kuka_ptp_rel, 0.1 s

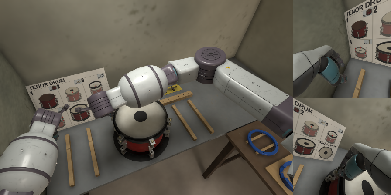R joints 112 19 -97 90 53 -102 115, 808 -13 202, 4 -5 -100, 69 -72 7, 0, tips 21 44 153, 24 71 155, 8 55 83. L joints 104 38 -89 75 49 -70 73, 940 272 143, 0 0 -100, -89 -45 0, 32, tips 22 -32 153, 30 -84 155, 6 -84 154. Torso joints 477. Base. Camera 323 218 877, 47 -47 -75, -71 -70 0

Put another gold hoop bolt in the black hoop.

R: PTP_REL {A1 -0.08, A2 0.31, A3 -0.05, A4 0.78, A5 -0.71, A6 0.10, A7 0.82}
R: GRIP(0.2)
L: GRIP(31.4)
